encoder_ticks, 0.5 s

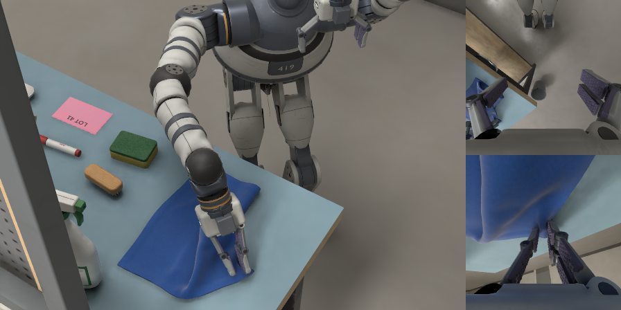R joints 132 27 71 39 -65 -69 2, 670 -265 907, 42 18 -89, -16 98 12, 16. L joints 167 18 90 89 -38 -105 79, 280 38 1093, 0 0 -100, 0 100 0, 120. Torso joints 372. Camera 1491 -454 2233, -63 14 -76, 22 98 0
3544,2351,2852,2489,1305,1258,2068,16,3952,2252,3075,3057,1620,848,2943,120,372

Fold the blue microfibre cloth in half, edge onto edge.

3576,2349,2842,2477,1309,1228,2090,8,3952,2252,3075,3057,1620,847,2943,120,372
